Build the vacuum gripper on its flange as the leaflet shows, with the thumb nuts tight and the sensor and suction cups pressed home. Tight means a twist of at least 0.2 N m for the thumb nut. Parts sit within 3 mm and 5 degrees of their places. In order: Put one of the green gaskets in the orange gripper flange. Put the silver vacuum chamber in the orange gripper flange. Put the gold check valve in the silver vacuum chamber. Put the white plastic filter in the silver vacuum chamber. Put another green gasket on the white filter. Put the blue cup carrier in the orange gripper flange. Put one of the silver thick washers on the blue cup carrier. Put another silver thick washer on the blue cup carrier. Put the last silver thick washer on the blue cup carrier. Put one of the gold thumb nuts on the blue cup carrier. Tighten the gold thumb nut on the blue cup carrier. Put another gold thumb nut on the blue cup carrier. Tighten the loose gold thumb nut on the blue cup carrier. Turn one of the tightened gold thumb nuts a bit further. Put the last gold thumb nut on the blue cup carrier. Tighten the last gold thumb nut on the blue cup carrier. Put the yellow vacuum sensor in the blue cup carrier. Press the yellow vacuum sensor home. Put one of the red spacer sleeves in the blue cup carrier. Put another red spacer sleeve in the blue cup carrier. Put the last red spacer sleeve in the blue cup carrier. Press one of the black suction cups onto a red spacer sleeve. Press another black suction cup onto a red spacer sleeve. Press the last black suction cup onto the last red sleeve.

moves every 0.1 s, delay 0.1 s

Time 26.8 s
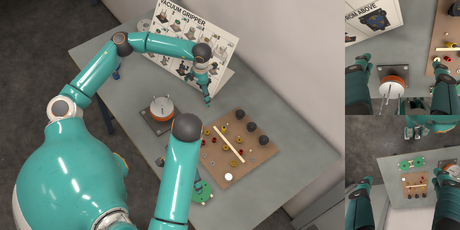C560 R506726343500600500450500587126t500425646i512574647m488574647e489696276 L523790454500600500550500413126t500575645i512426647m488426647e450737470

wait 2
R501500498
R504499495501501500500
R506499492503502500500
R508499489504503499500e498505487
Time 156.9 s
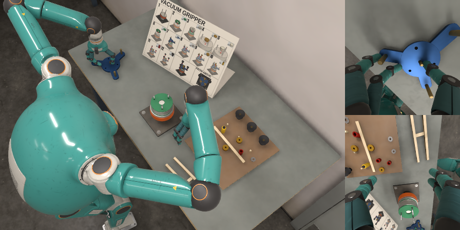C560 R516778399500600500414500449112t500435645i512564647m488564646e519731325 L412815514497600500600503498065t500553645i512448647m488493647e343732514

Lt500481499i500512500m500507495
Lt500472497i500519500m500512493
Lt500473497i500522500m500512494
Lt500475497i500527499m500510496
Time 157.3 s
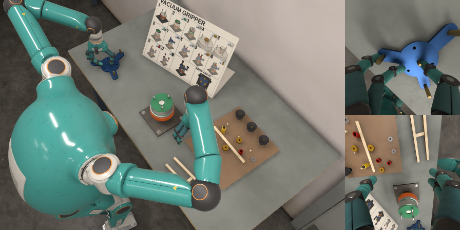C560 R516778399500600500414500449112t500435645i512564647m488564646e519731325 L412815514497600500600503498054t500545645i512446646m488502641e343732514

Li500531498
hold
Lm500501500
hold
L500498500
L500497500
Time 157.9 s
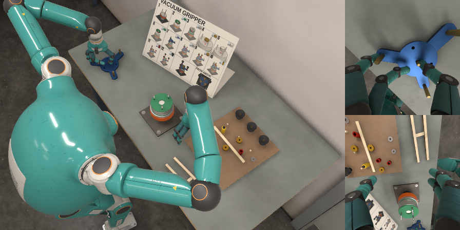C560 R516778399500600500414500449112t500435645i512564647m488564646e519731325 L412815514497600500600503498050t500544645i512445646m488510639e343732514

L500496500
L501495500
L501495500
L501496500
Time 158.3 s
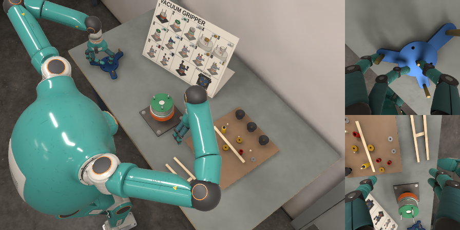C560 R515778399500600500414500449112t500435645i512564647m488564646e519731325 L411814514497600500600503499050t500544645i512444646m488510639e343732514

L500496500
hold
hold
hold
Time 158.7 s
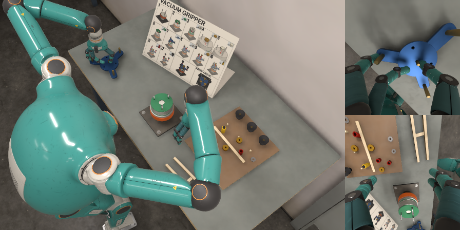C560 R516778399500600500414500449112t500435645i512564647m488564646e519731325 L412813514497600500600503498050t500544645i512444646m488510639e342732514

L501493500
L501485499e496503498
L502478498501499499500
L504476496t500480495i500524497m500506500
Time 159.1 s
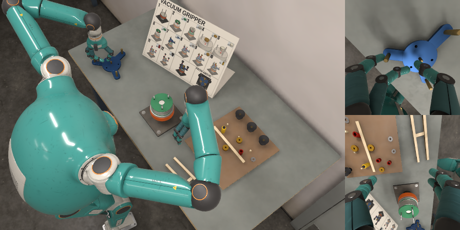C560 R515778399500600500414500449112t500435645i512564647m488564646e519731325 L412809514497600500600503499024t500528644i512464646m488510639e341732514

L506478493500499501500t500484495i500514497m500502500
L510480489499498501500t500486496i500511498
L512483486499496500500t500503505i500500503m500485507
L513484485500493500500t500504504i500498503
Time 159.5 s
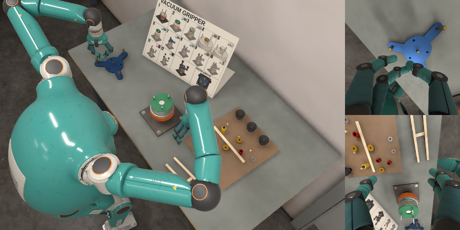C560 R516778399500600500414500449112t500435645i512564647m488564646e519731325 L415799510497600500600503502002t500515641i512482643m488508641e342732514

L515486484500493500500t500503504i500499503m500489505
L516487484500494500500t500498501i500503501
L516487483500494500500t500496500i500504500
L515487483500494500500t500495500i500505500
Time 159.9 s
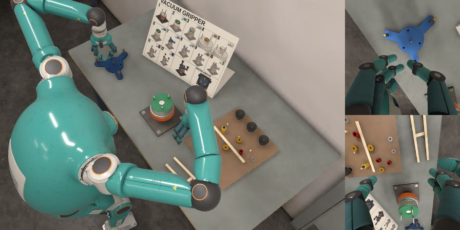C560 R516778399500600500414500449112t500435645i512564647m488564646e519731325 L422793503497600500599503511012t500518645i512481647m488496646e349732518

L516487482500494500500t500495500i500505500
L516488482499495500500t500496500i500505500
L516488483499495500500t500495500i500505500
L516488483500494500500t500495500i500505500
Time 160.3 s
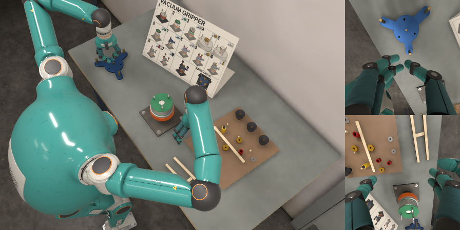C560 R516778399500600500414500449112t500435645i512564647m488564646e519731325 L428788495497600500598503519004t500512645i512487647m488496646e359731523

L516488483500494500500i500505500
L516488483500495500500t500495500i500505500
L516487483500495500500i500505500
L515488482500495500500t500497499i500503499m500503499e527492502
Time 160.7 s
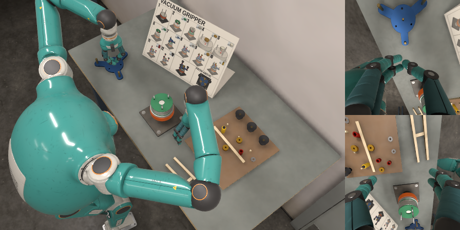C560 R516778399500600500414500449112t500435645i512564647m488564646e519731325 L435782488497600500596503528000t500507645i512492647m488496647e371729526

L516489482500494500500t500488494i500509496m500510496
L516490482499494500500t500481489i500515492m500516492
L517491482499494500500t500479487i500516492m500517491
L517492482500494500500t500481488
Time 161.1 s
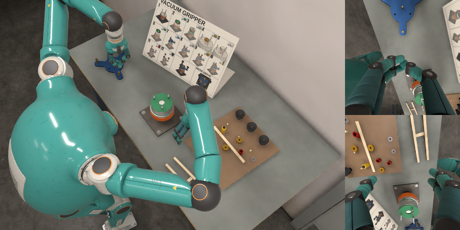C560 R516778399500600500414500449112t500435645i512564647m488564646e519731325 L442777480497600499593503536000t500502644i512497645m488498646e384726526

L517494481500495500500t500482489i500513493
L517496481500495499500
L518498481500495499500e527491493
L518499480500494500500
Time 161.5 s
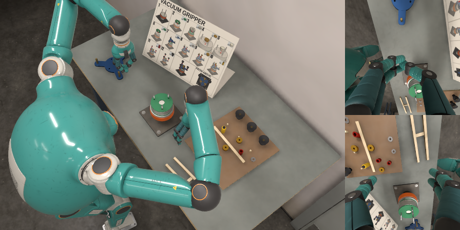C560 R516778399500600500414500449112t500435645i512564647m488564646e519731325 L449775472497600500590502543000t500502643i512498645m488499646e397724525

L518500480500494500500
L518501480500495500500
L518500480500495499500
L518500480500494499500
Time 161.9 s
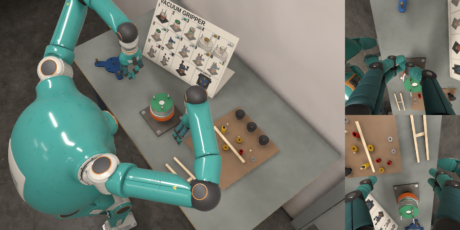C560 R516778399500600500414500449112t500435645i512564647m488564646e519730325 L457775463497600500586503551000t500502643i512498645m488499646e409721521

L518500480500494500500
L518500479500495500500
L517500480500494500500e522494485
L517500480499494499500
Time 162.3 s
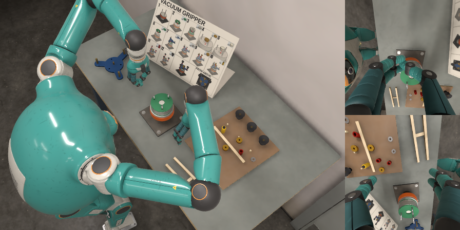C560 R516778399500600500414500449112t500435645i512564647m488564646e519730325 L465775454497600500581502558000t500502643i512498645m488499646e421719515

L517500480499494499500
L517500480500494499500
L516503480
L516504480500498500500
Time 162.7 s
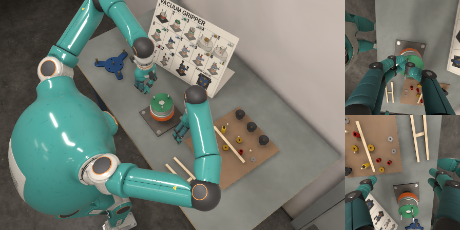C560 R515778399500600500414500449112t500435645i512564647m488564646e519731325 L472775445498600499576502565000t500502643i512498645m488499646e430717508

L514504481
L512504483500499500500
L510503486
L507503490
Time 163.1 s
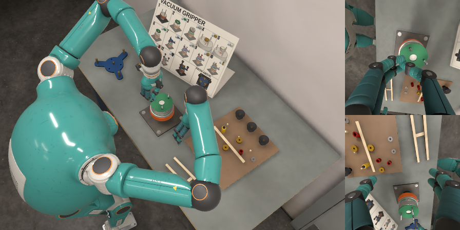C560 R516778399500600500414500449112t500435645i512564647m488564646e519731325 L478777437497600499575502566000t500502643i512498645m488499646e438718501

L503502495
hold
L500500500
hold
Lt500486492i500512494m500513493
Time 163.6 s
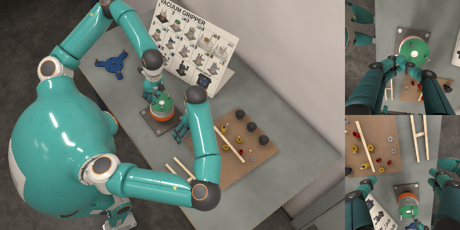C560 R515778399500600500414500449112t500435645i512564647m488564646e519731325 L479778435498600499575502566000t500502643i512498645m488499646e441718499

Lt500498499i500497501m500499500
Lt500534508i500465508m500466506
Lt500576499i500425499m500425499
Lt500588487i500416488m500413487
Lt500566479i500436481m500435482
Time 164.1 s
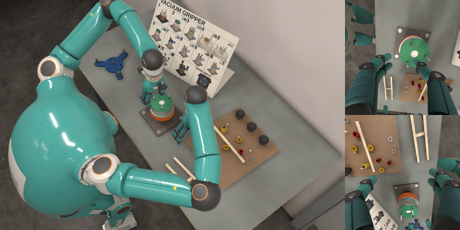C560 R516778399500600500414500449112t500435645i512564647m488564646e519731325 L479778435498600499575502566080t500549651i512451652m488453653e441718499

Lt500536479i500466484m500466484
Lt500517487i500481487m500481487
hold
hold
